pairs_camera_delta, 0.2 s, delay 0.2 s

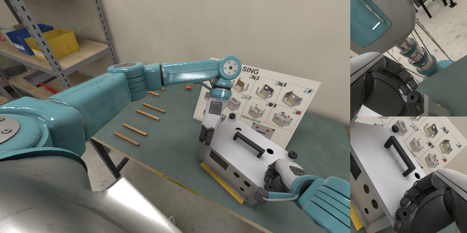R 254 187 415, -1 69 73, 44 -65 62, 23, tips 14 26 124, 24 65 125, 5 63 125. L 105 65 531, 0 69 72, 28 -70 66, 23, tips 15 -27 125, 24 -65 125, 6 -66 125. Base. Head 39 47. Camera 1441, 0 -69 -73

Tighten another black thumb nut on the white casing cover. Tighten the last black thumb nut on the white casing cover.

R: position x=-1 y=+0 z=+1 rotation rx=-0.6 ry=-8.6 rz=-9.3 grip=+4 thumb thumb_x=+2 thumb_y=-2 thumb_z=+0 index index_x=+0 index_y=+2 index_z=+0 middle middle_x=+0 middle_y=+4 middle_z=+0 | L: position x=+0 y=+0 z=+0 rotation rx=+0.5 ry=-8.7 rz=-9.0 grip=+4 thumb thumb_x=+0 thumb_y=+1 thumb_z=-1 index index_x=+0 index_y=-3 index_z=+0 middle middle_x=+0 middle_y=-2 middle_z=+0 | base forward=+0 left=+0 turn_left=+0.0 | head pan=-0.1 tilt=+0.0
